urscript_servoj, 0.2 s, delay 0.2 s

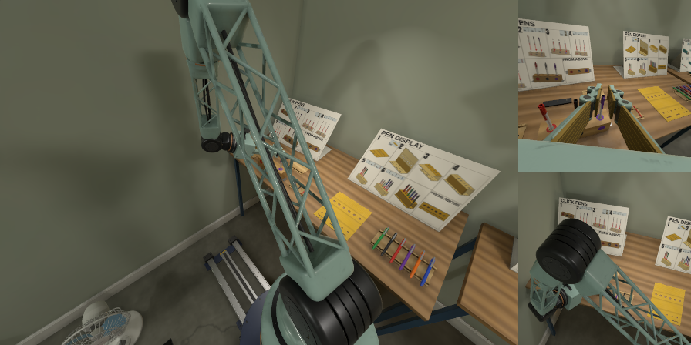R joints 8 40 123 -70 73 163, 541 -376 175, -35 -86 -38, -93 37 0, 16. Torso joints 7. Camera 45 157 684, 58 -47 -67, -63 -78 0
servoj([0.1358, 0.7053, 2.1447, -1.2220, 1.2691, 2.8449])
rq_move(232)
set_torso([0.007])

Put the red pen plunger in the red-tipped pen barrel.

servoj([0.1444, 0.6548, 2.1666, -1.2129, 1.2183, 2.8056])
rq_move(233)
